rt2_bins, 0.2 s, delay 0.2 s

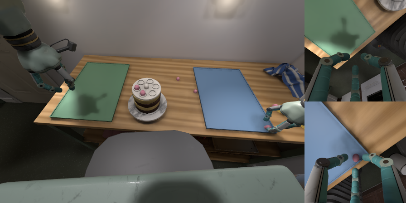R 275 -556 44, 0 0 -100, -99 -17 0, 42, tips 0 -29 147, 25 14 146, -25 14 147. L 401 300 213, 0 0 -100, -35 -94 0, 32, tips 0 24 147, 21 -12 146, -21 -12 147. Base. Camera 96 -5 511, 58 -3 -81, -5 -100 0

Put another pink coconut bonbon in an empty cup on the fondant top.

0 127 128 127 128 128 128 179 128 128 128 128 128 128 128 128 128 128 128 128 128 128 128 198 128 128 128 128 128 128 128 128 128 128 128 128
